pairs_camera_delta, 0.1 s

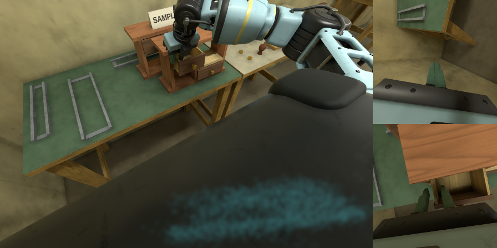R -38 -257 572, -22 19 96, 86 -42 28, 29. L -620 241 347, -28 -17 94, 37 89 27, 0. Base. Head -32 57. Camera 538, 0 -54 -84

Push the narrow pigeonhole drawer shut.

R: position x=+12 y=-7 z=-25 rotation rx=+1.0 ry=-0.6 rz=+0.4 grip=-9 | L: position x=+0 y=+0 z=+0 | base forward=+0 left=+0 turn_left=+0.0 | head pan=+0.1 tilt=+0.0
